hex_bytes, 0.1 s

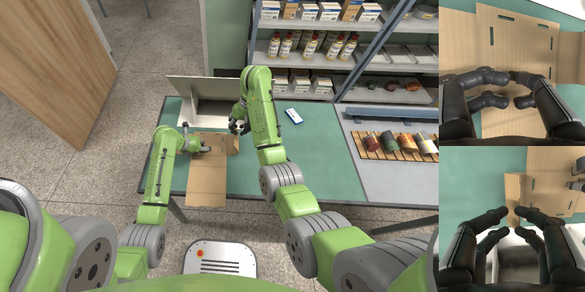R 81 627 472, -12 99 1, -99 -12 2, 7, tips 18 -12 146, 18 12 146, -18 12 147, -18 -12 147. L -79 720 436, 37 85 37, 92 -38 -6, 0, tips 0 -1 147, 18 -11 108, -18 -11 108, -18 11 108. Base. Head 4 58. Camera 1597, 0 85 53, 100 0 0

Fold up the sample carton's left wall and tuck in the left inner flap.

8027B17FD7B57FC800E228008337FF8007CA7FE8007CC8018008337FF800800800800800800FFF800800800800800800800800800800800800800800800800800
